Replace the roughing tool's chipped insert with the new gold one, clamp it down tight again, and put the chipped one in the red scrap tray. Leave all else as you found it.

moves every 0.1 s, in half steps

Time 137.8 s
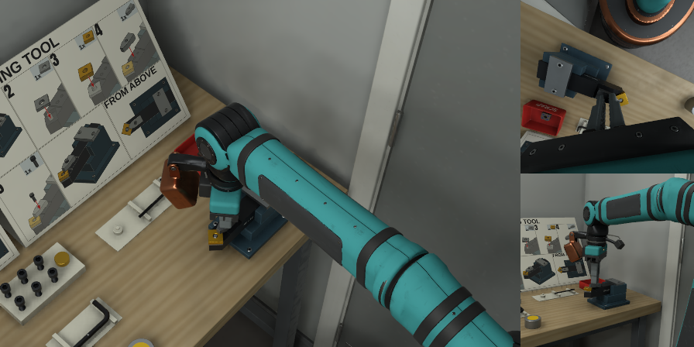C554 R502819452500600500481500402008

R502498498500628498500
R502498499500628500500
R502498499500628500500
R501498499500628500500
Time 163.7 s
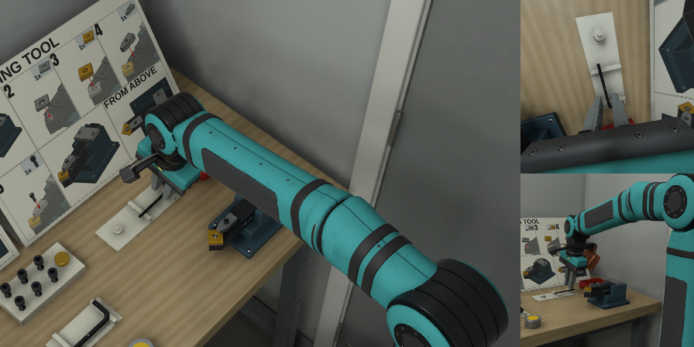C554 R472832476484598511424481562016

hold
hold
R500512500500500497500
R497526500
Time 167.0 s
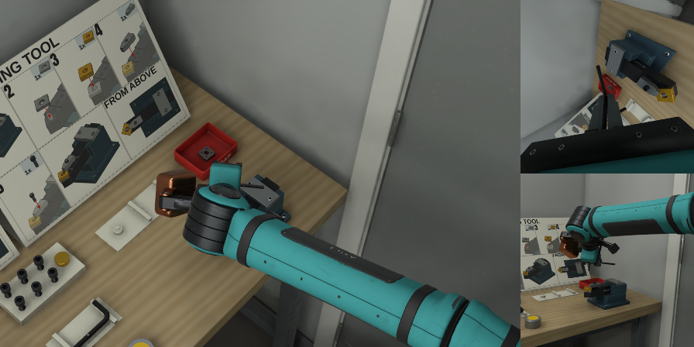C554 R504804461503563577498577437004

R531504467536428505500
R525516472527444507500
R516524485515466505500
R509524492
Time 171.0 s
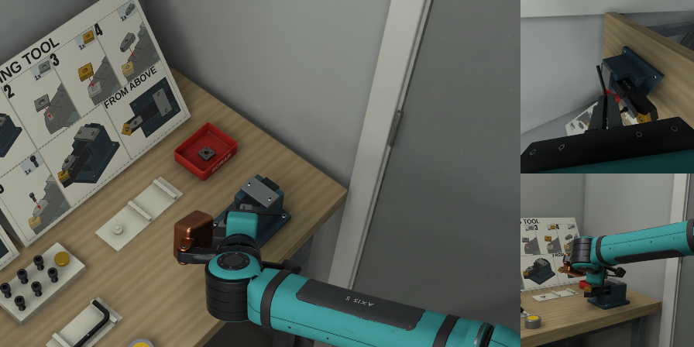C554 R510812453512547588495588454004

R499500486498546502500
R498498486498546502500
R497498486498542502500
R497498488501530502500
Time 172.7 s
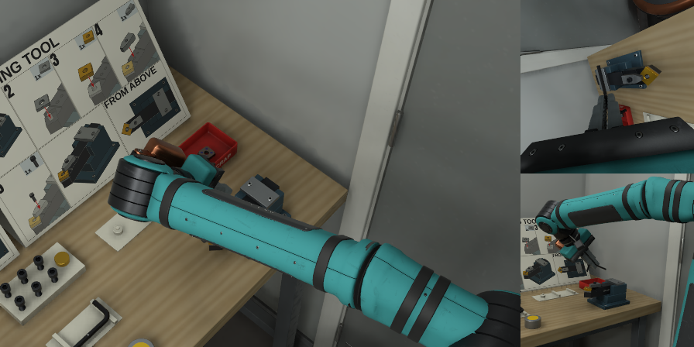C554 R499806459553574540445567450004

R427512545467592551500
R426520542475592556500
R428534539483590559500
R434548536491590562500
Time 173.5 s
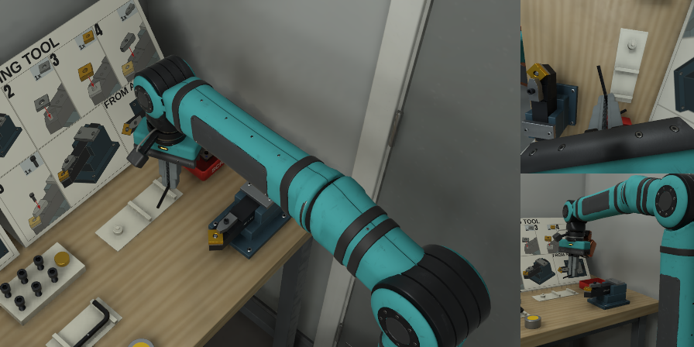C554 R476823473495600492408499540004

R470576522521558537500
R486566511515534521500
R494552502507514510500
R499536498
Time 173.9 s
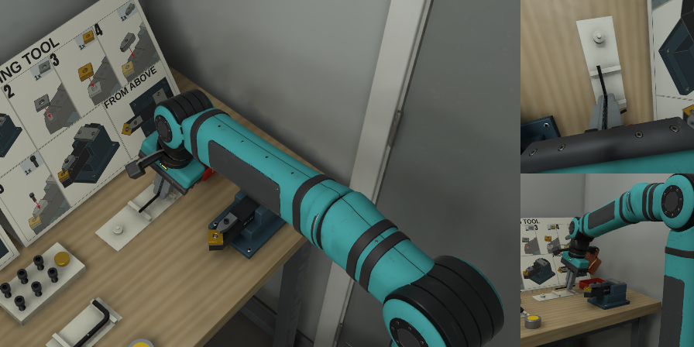C554 R472835477478597505425479563004

R500518497
R502506499502500499500
hold
hold
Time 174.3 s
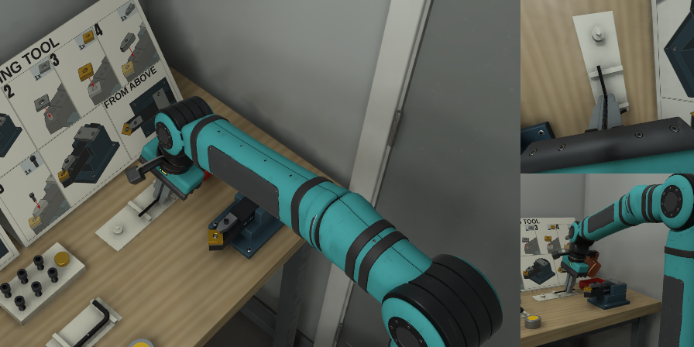C554 R471838477478597506425479563004

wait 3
R502496496
hold
R502496496
hold
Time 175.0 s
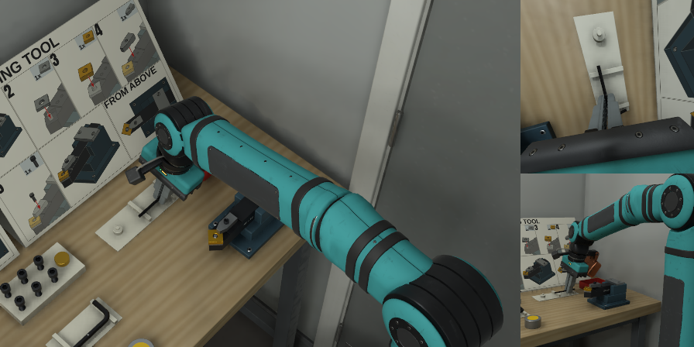C554 R471838476478597506425479563004

hold
R500498497500500500518
hold
hold
R502498499
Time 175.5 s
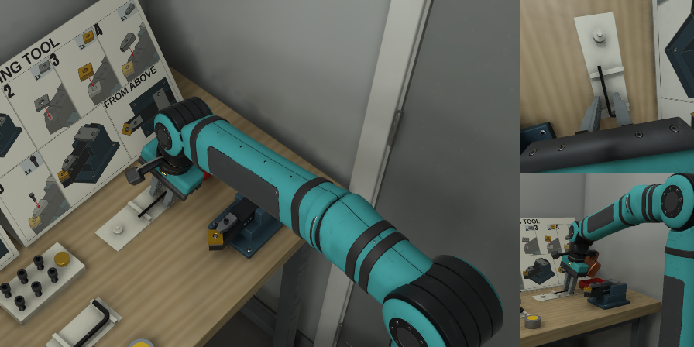C554 R471838476478597506425479563022

R505484496
R509460492
R515424487498500494500
R522392479496500485500
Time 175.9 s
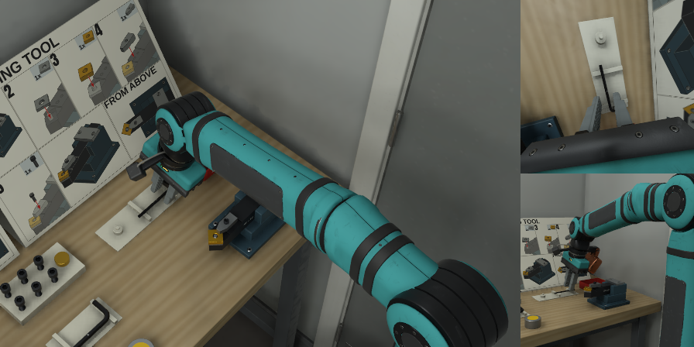C554 R473832475479598505425480563022

R525372474495500478500
R528362468495500475500
R527374470494500477500
R522394474495500481500
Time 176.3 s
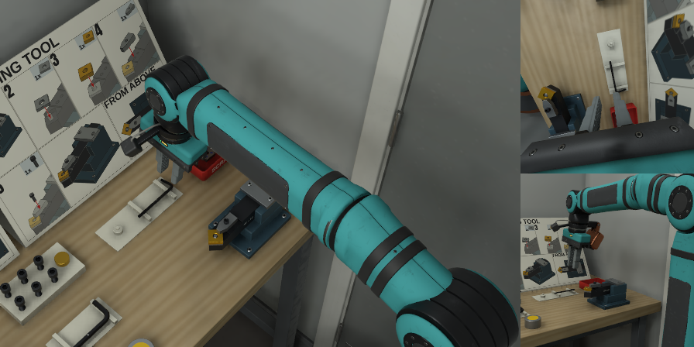C554 R477809470492600502423492564022

R516422482496500485500
R513446487497500490500
R506470492
R505486496499500496500
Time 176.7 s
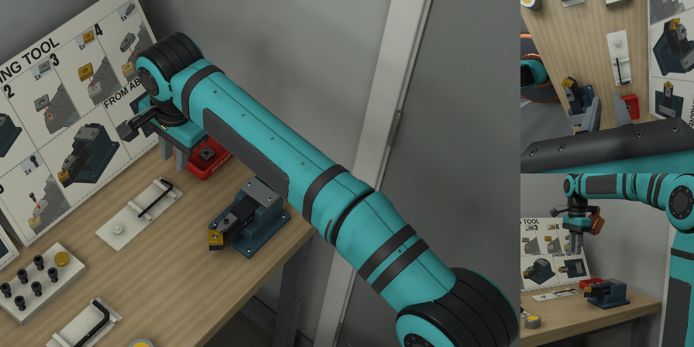C554 R480798468499600500423499564022

hold
hold
hold
hold
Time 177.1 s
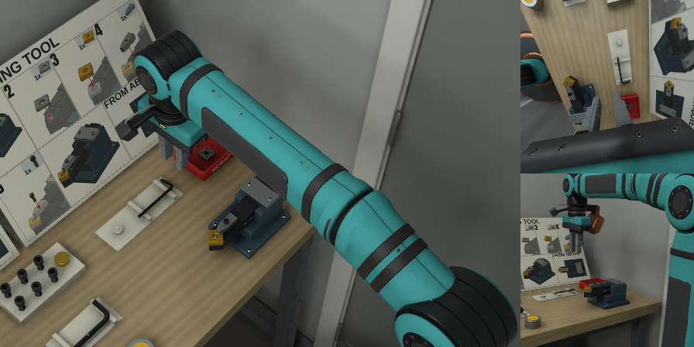C554 R480798468500600500423500564022

hold
hold
hold
hold
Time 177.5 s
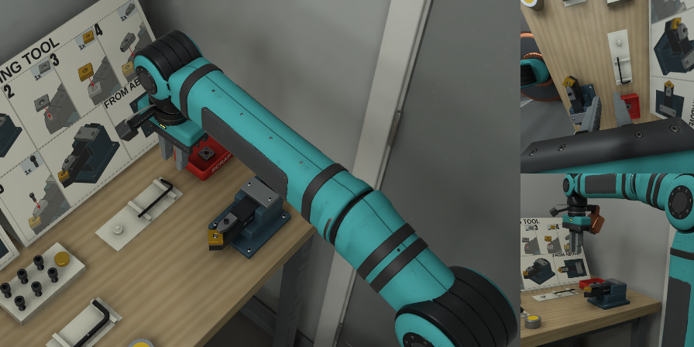C554 R480798468500600500423500564022

hold
hold
hold
hold
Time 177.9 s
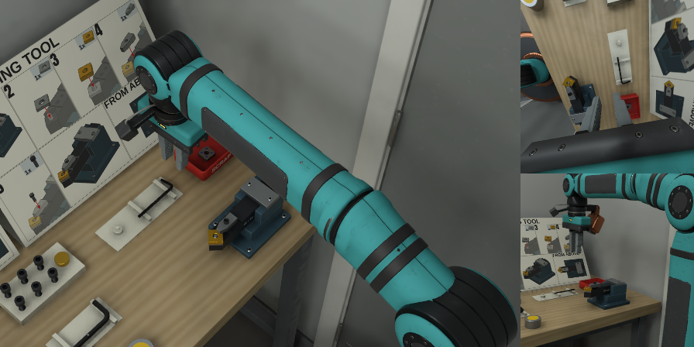C554 R480798468500600500423500564022

done
